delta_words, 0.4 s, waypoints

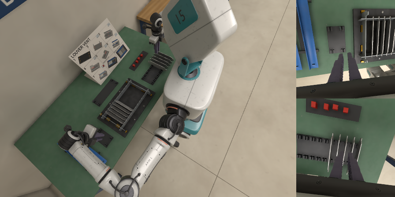R 11 805 734, 1 100 1, 52 -1 85, 14. L -340 792 92, 8 98 17, 46 -18 87, 13. Base. Camera 929, -7 92 38, 100 7 0

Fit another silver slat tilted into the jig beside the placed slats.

R left 1 down 34 near 65 tipnear 1 cw 1 L left 43 up 17 away 1 tipnear 9 cw 5 tipleft 5 B500500500
